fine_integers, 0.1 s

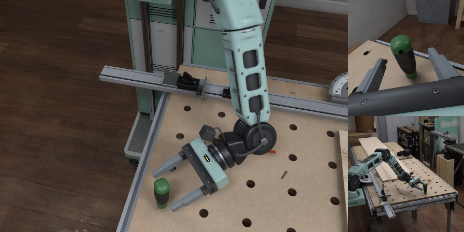R 837 79 63, 62 -73 -29, -77 -64 -2, 77. Camera 1151 165 736, -60 -14 -79, -22 97 0
83707,7910,6347,19753,-9406,14865,7692

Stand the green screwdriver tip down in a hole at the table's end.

81657,10202,8030,19747,-9431,14878,7692
